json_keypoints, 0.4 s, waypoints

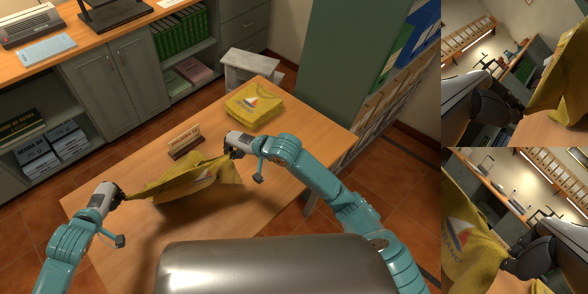R 541 -176 197, 35 16 -92, 84 38 39, 0, tips 21 36 124, 21 51 126, 3 43 124. L 541 175 197, 36 -16 -92, -83 39 -39, 0, tips 14 -47 123, 22 -52 126, 3 -44 124. Base. Camera 89 29 880, 56 -22 -80, -43 -90 -5
{"right": {"points": [499.0, -195.2, 308.0, 533.0, -179.3, 193.5, 549.8, -171.7, 201.3], "thumb": [21.4, 36.2, 124.4], "index": [21.0, 51.2, 125.9], "middle": [3.4, 43.0, 123.8]}, "left": {"points": [498.1, 194.6, 307.4, 532.4, 179.0, 193.0, 549.1, 171.2, 200.8], "thumb": [13.7, -46.7, 123.2], "index": [22.0, -52.2, 126.3], "middle": [3.5, -44.0, 123.8]}, "base": [0.0, 0.0, 0.000]}

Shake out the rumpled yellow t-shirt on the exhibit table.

{"right": {"points": [473.6, -192.2, 278.8, 500.1, -179.5, 162.0, 517.1, -171.2, 168.5], "thumb": [18.8, 65.9, 110.6], "index": [18.6, 28.1, 115.0], "middle": [5.4, 37.0, 119.2]}, "left": {"points": [473.7, 190.8, 280.7, 499.9, 177.7, 163.9, 517.0, 169.1, 170.5], "thumb": [18.7, -72.5, 109.1], "index": [18.7, -28.6, 115.3], "middle": [5.3, -36.9, 119.4]}}
